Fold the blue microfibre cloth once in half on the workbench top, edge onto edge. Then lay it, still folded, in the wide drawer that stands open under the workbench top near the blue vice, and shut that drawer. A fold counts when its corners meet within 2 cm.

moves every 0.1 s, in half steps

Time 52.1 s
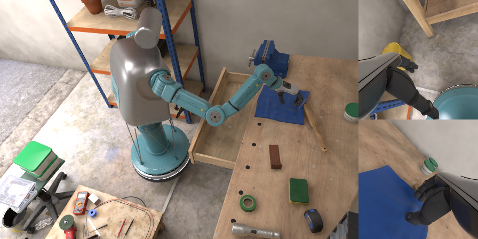C549 R587756474512599497595488471038t516517625i521570625m504571625e502752462 L448855557474596488412471462096t515512623i521394624m504394625e398807615

Rt500503500i500501500m500501500
Rt499501500m500502500
R509510493500500502500t499497501m500503501
R520524487
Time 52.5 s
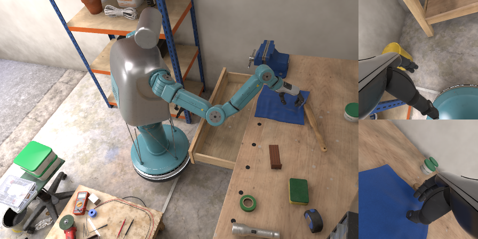C549 R588758473511599497595489471035t515522624i521571625m504572625e502752462 L448855557474596488412471462096t515512623i521394624m504394625e398807615

R533528483500502502500
R539522482
R541510484
R539504484498500500500
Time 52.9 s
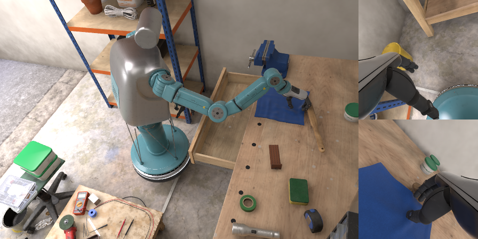C549 R596761469510600497595490470035t515522624i521572625m504572625e505750466 L448855557474596489412471462096t515512623i521394624m504394625e398807615

R537502486
R537500486500500502500
R522494501503504509500
R502486523506510515500
